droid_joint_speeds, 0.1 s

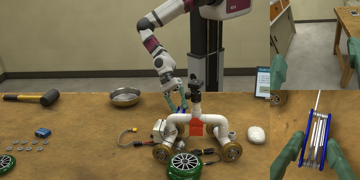R joints -43 54 104 18 -16 95, 267 -536 45, 69 -16 -71, -69 -44 -57, 36. L joints 1 62 51 -33 76 -92, 436 474 228, 71 -68 -22, -64 -74 21, 100. Torso joints 796. Camera 1127 -1280 669, -77 48 -42, 56 82 -9

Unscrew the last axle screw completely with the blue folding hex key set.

[0.00, -0.02, -0.06, 0.02, 0.13, -0.01, 1.00, -0.03, 0.01, 0.07, 0.02, -0.04, 0.01, 0.00, 0.000]
